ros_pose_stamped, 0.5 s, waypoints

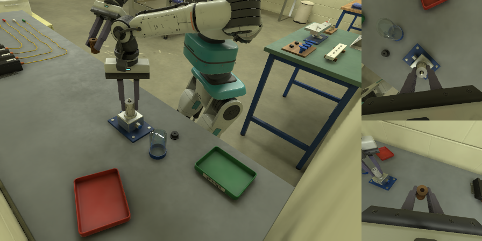R 563 18 1048, 54 47 -69, 66 -76 0, 32. L 484 292 942, 0 0 -100, 98 -19 0, 32. Base. Camera 589 918 1417, -33 -69 -64, -93 36 10
right_pose: {position: {x: 0.5629, y: 0.0177, z: 1.0482}, orientation: {x: -0.862, y: -0.322, z: -0.366, w: 0.137}}
right_gripper: {position: 0.0320}
left_pose: {position: {x: 0.4843, y: 0.2922, z: 0.9416}, orientation: {x: 0.773, y: 0.635, z: 0.000, w: 0.002}}
left_gripper: {position: 0.0320}
base: {forward: 0.0000, left: 0.0000, turn_left: 0.000}

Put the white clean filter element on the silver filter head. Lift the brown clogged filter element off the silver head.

right_pose: {position: {x: 0.5629, y: 0.0182, z: 1.0483}, orientation: {x: -0.862, y: -0.322, z: -0.366, w: 0.137}}
right_gripper: {position: 0.0281}
left_pose: {position: {x: 0.4839, y: 0.2926, z: 0.9502}, orientation: {x: 0.769, y: 0.639, z: 0.000, w: 0.000}}
left_gripper: {position: 0.0560}
base: {forward: -0.0002, left: 0.0000, turn_left: 0.000}
